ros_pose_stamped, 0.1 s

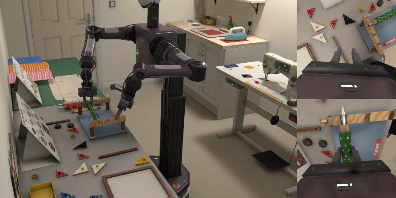R 484 -11 116, 0 3 -100, -100 -2 0, 31. L 415 376 215, 37 -21 -91, -50 -87 0, 34. Base. Camera 869 1844 997, -36 -84 -41, -92 39 1
right_pose: {position: {x: 0.4839, y: -0.0107, z: 0.1160}, orientation: {x: -0.715, y: 0.699, z: 0.008, w: 0.010}}
right_gripper: {position: 0.0311}
left_pose: {position: {x: 0.4150, y: 0.3755, z: 0.2146}, orientation: {x: 0.943, y: -0.253, z: 0.209, w: 0.057}}
left_gripper: {position: 0.0336}
base: {forward: 0.0000, left: 0.0000, turn_left: 0.000}

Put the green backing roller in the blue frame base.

right_pose: {position: {x: 0.4834, y: -0.0108, z: 0.1113}, orientation: {x: -0.715, y: 0.699, z: 0.004, w: 0.005}}
right_gripper: {position: 0.0001}
left_pose: {position: {x: 0.4149, y: 0.3757, z: 0.2146}, orientation: {x: 0.943, y: -0.253, z: 0.209, w: 0.058}}
base: {forward: 0.0000, left: -0.0001, turn_left: 0.000}
